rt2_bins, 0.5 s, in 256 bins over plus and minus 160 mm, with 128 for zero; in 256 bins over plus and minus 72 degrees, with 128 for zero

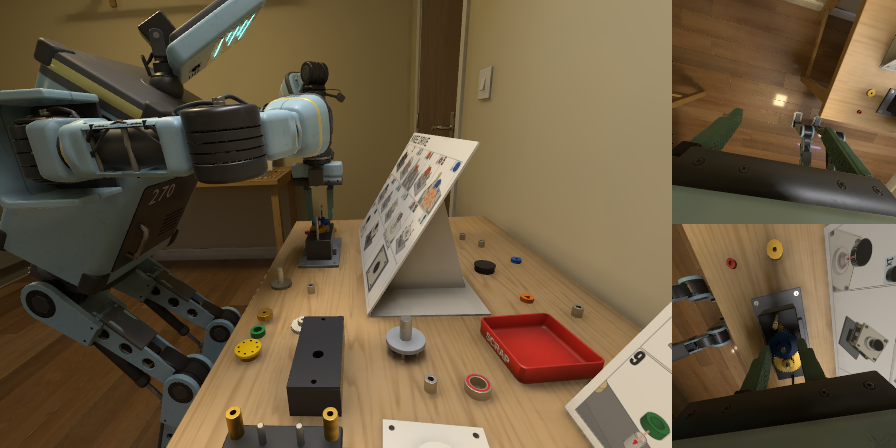R 486 -43 93, 0 0 -100, 100 0 0, 36. L 448 363 248, 0 0 -100, 0 -100 0, 110. Base. Camera 570 -757 297, -6 95 -30, 100 5 -5

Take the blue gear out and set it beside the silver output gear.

0 128 127 127 128 128 128 186 128 128 128 128 128 128 0 128 128 128
